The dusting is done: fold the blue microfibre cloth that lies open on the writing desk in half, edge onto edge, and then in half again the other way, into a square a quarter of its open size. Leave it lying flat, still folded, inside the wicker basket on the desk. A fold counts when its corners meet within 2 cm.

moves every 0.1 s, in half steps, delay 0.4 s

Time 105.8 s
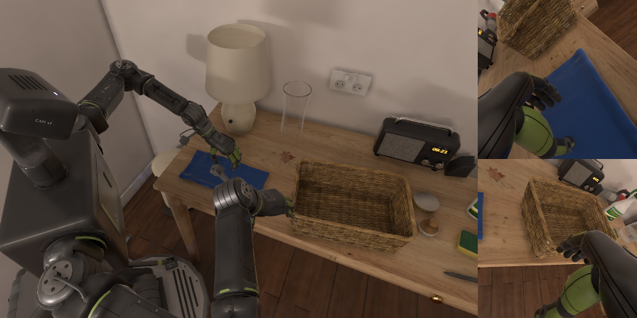C548 R514667351502600501587498549090t515495624i521599625m504599625r487599621l472598605e491622262 L481700424505600498409505540054t515488624i521419625m504419625r487418622l472416610e393634474

R535496550500532496500
R536500552501532497500
R541508558501532497500
R543516564500532496500
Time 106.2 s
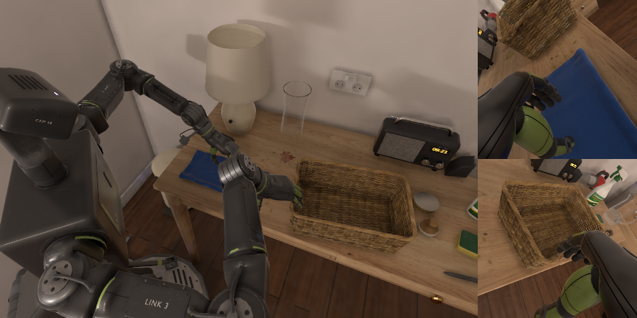C548 R521665361504600500597496526090t515495624i521599625m504599625r487599621l472598605e496619277 L481700424505600498409505540054t515488624i521419625m504419625r487418622l472416610e393634474

R543520562500528496500
R539520555501522497500
R529516542501516497500
R518510527501510497500
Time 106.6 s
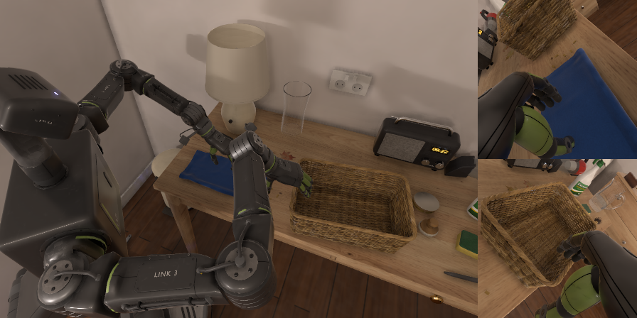C548 R531668376505600499600495499090t515495624i521599625m504599625r487599621l472598605e498619297 L480700424505600498409505540054t515488624i521419625m504419625r487418622l472416610e393634474

R509504509501506497500
R502500499502502499500
hold
hold
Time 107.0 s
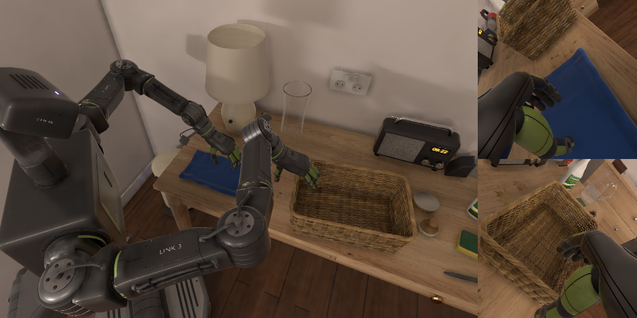C548 R537671384506600499599494488090t515495624i521599625m504599625r487599621l472598605e496622312 L480700424505600498409505540054t515488624i521419625m504419625r487418622l472416610e393634474

R499520498
R499544498
R499560498
R499562498
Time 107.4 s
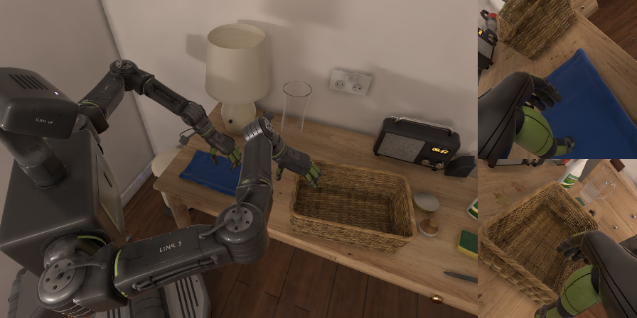C548 R538672384507600499599493487090t515495624i521599625m504599625r487599621l472598605e496622312 L480700424505600498409505540054t515488624i521419625m504419625r487418622l472416610e393634474

R498552496
R498536496
R497516499
hold
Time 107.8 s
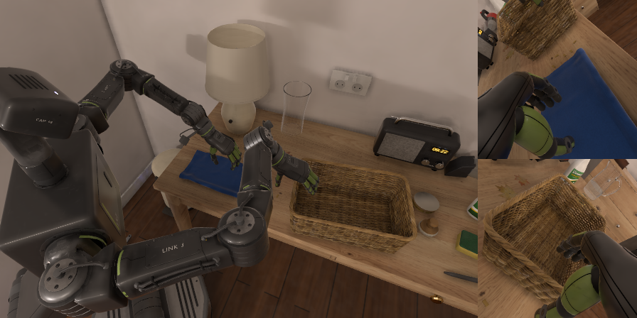C548 R538683385506600499599493487090t515495624i521599625m504599625r487599621l472598605e497628312 L481700424505600498409505540054t515488624i521419625m504419625r487418622l472416610e393634474

hold
hold
hold
hold
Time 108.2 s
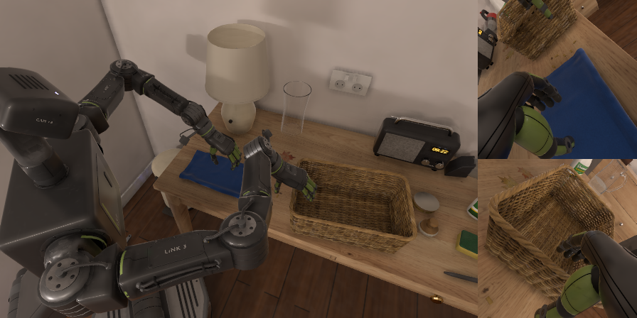C548 R538688385507600499599493487090t515495624i521599625m504599625r487599621l472598605e497631313 L480700424505600498409505540054t515488624i521419625m504419625r487418622l472416610e393634474

R500496496
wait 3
R488498499
R473498499
R461498500
R452498499
